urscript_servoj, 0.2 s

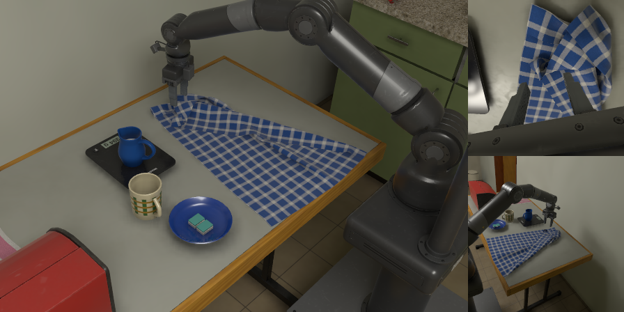R joints -15 54 2 61 -1 65 -2, 762 211 96, 0 0 -100, 33 -94 0, 53. Camera -289 1134 1077, 50 -57 -66, -72 -69 5
servoj([-0.2701, 0.9466, 0.0332, 1.0640, -0.0251, 1.1324, -0.0386])
rq_move(132)

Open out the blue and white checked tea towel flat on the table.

servoj([-0.3095, 0.9558, -0.0347, 1.0705, 0.0365, 1.1155, 0.2574])
rq_move(69)
